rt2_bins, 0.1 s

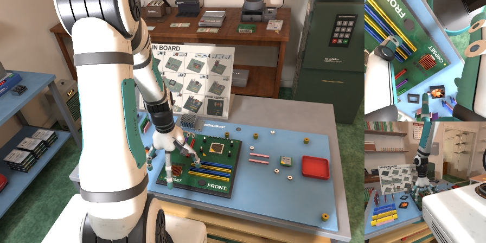R 450 79 87, 1 -6 -100, 7 100 -6, 152, tips 0 -84 147, 112 -37 129, 49 68 147, -50 68 147, -113 -37 129. Base. Camera -115 -197 792, 70 28 -65, 29 -95 -10

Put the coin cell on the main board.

0 137 122 132 129 128 120 37 128 129 128 128 128 128 127 125 128 129 125 128 128 128 128 128 128 128
